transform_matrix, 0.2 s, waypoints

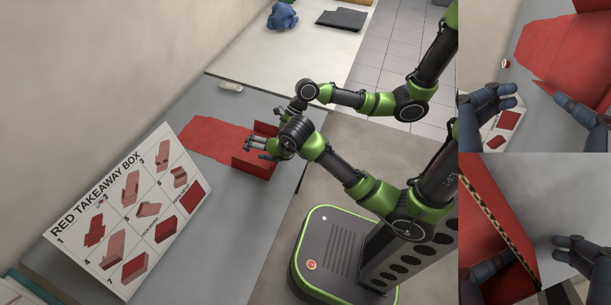R 427 -86 7, -3 -9 -100, -38 -92 10, 46, tips 0 -32 129, 12 32 130, -12 32 130. L 499 120 121, 78 -10 -62, -62 -30 -73, 51, tips 0 36 135, 12 -32 131, -12 -32 131. Base. Camera 305 713 847, 28 -58 -76, -90 -43 0
right matrix: 0.925 -0.378 -0.031 0.427 -0.380 -0.920 -0.095 -0.086 0.007 0.099 -0.995 0.007; gripper: 0.046; thumb: 0.000 -0.032 0.129; index: 0.012 0.032 0.130; middle: -0.012 0.032 0.130
left matrix: 0.110 -0.620 0.777 0.499 -0.948 -0.299 -0.105 0.120 0.298 -0.726 -0.620 0.121; gripper: 0.051; thumb: 0.000 0.036 0.135; index: 0.012 -0.032 0.131; middle: -0.012 -0.032 0.131
base: 0.000 0.000 0.000

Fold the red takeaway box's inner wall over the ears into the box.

right matrix: 0.926 -0.374 -0.043 0.425 -0.376 -0.919 -0.115 -0.086 0.003 0.123 -0.992 -0.003; gripper: 0.060; thumb: 0.000 -0.045 0.134
left matrix: -0.425 -0.479 0.768 0.487 -0.901 0.140 -0.411 0.113 0.090 -0.867 -0.491 0.120; gripper: 0.038; thumb: 0.000 0.030 0.134; index: 0.012 -0.028 0.130; middle: -0.012 -0.028 0.130
